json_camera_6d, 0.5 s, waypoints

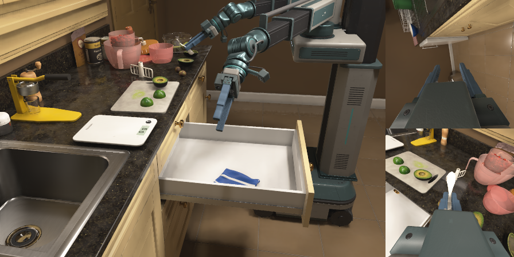R -24 -351 1461, -81 58 9, -31 -55 77, 8. L 67 -18 863, -31 87 -39, 18 45 87, 50. Camera 1420, -3 -88 -48
{"right": {"position": [-0.024, -0.351, 1.461], "rotation": [-0.499, -0.599, -0.626, -0.311, -0.551, 0.775], "gripper": 0.008}, "left": {"position": [0.067, -0.018, 0.863], "rotation": [-0.934, -0.196, 0.298, 0.183, 0.454, 0.872], "gripper": 0.050}}

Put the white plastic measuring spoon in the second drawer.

{"right": {"position": [0.076, -0.212, 1.362], "rotation": [-0.666, -0.152, -0.730, -0.611, -0.449, 0.651], "gripper": 0.007}, "left": {"position": [0.067, -0.018, 0.863], "rotation": [-0.934, -0.196, 0.298, 0.183, 0.453, 0.872], "gripper": 0.050}}
